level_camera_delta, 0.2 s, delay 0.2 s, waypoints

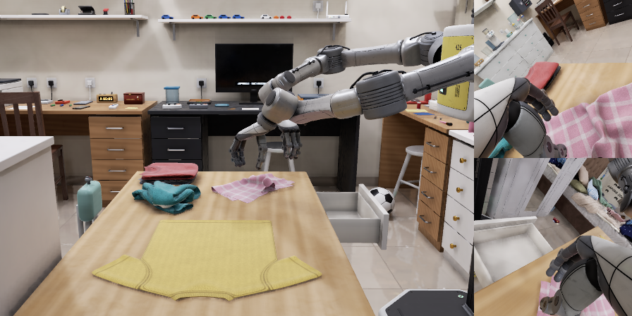R 185 368 1589, 1 100 -3, 40 -3 -92, 34, tips 14 26 135, 25 76 136, 6 76 136, -11 76 132. L 42 368 1452, -3 100 1, 83 3 -55, 47, tips 13 -19 134, 25 -83 135, 7 -82 135, -11 -83 131. Base. Camera 1222, 0 24 97, 100 0 0

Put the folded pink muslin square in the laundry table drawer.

R515500506500490500506t499496500i500504500m500504500r500504500 L489498500501522500502t500501500i500499500m500499500r500499500 B500500500
